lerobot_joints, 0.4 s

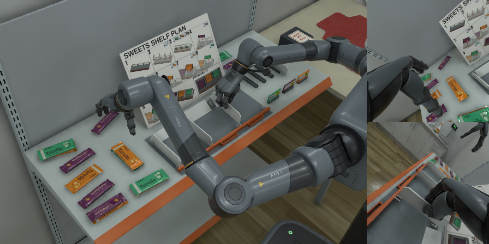R joints 51 47 -50 113 80 -63 -17, 524 2 74, 4 3 -100, 14 99 4, 0, tips 17 39 123, 24 54 124, 6 53 124, -14 42 56. L joints 44 78 -18 91 80 -76 8, 635 433 255, 1 0 -100, -98 18 -1, 96, tips 17 13 122, 29 -106 123, 6 -107 125, -18 -107 121. Torso joints 655. Base. Camera -44 1028 1194, 41 -55 -73, -78 -63 3
{"right_j1.pos": 50.8, "right_j2.pos": 47.1, "right_j3.pos": -49.8, "right_j4.pos": 112.5, "right_j5.pos": 79.6, "right_j6.pos": -62.8, "right_j7.pos": -17.4, "right_grip.pos": 0, "right_thumb_x.pos": 16.6, "right_thumb_y.pos": 38.6, "right_thumb_z.pos": 122.7, "right_index_x.pos": 24.1, "right_index_y.pos": 53.9, "right_index_z.pos": 124.4, "right_middle_x.pos": 5.6, "right_middle_y.pos": 52.5, "right_middle_z.pos": 124.1, "right_ring_x.pos": -13.5, "right_ring_y.pos": 42.2, "right_ring_z.pos": 56.2, "left_j1.pos": 43.9, "left_j2.pos": 77.6, "left_j3.pos": -18.5, "left_j4.pos": 90.9, "left_j5.pos": 79.6, "left_j6.pos": -76.2, "left_j7.pos": 8.4, "left_grip.pos": 100, "left_thumb_x.pos": 16.9, "left_thumb_y.pos": 12.6, "left_thumb_z.pos": 122.0, "left_index_x.pos": 29.1, "left_index_y.pos": -106.0, "left_index_z.pos": 123.5, "left_middle_x.pos": 5.6, "left_middle_y.pos": -106.9, "left_middle_z.pos": 124.6, "left_ring_x.pos": -18.0, "left_ring_y.pos": -107.0, "left_ring_z.pos": 121.0, "t1.pos": 654.7, "forward.pos": 0.0, "left.pos": 0.0, "turn_left.pos": 0.0}

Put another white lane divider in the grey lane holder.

{"right_j1.pos": 48.9, "right_j2.pos": 47.5, "right_j3.pos": -48.8, "right_j4.pos": 112.7, "right_j5.pos": 81.1, "right_j6.pos": -60.7, "right_j7.pos": -22.1, "right_grip.pos": 0, "right_thumb_x.pos": 19.8, "right_thumb_y.pos": 60.9, "right_thumb_z.pos": 112.5, "right_index_x.pos": 23.1, "right_index_y.pos": 42.6, "right_index_z.pos": 119.0, "right_middle_x.pos": 5.6, "right_middle_y.pos": 41.7, "right_middle_z.pos": 117.9, "right_ring_x.pos": -13.4, "right_ring_y.pos": 42.3, "right_ring_z.pos": 56.1, "left_j1.pos": 43.9, "left_j2.pos": 77.6, "left_j3.pos": -18.5, "left_j4.pos": 91.0, "left_j5.pos": 79.6, "left_j6.pos": -76.2, "left_j7.pos": 8.5, "left_grip.pos": 100, "left_thumb_x.pos": 16.8, "left_thumb_y.pos": 12.6, "left_thumb_z.pos": 122.0, "left_index_x.pos": 29.1, "left_index_y.pos": -106.0, "left_index_z.pos": 123.5, "left_middle_x.pos": 5.6, "left_middle_y.pos": -106.9, "left_middle_z.pos": 124.6, "left_ring_x.pos": -18.0, "left_ring_y.pos": -107.0, "left_ring_z.pos": 121.0, "t1.pos": 654.7, "forward.pos": 0.1, "left.pos": 0.0, "turn_left.pos": 0.0}
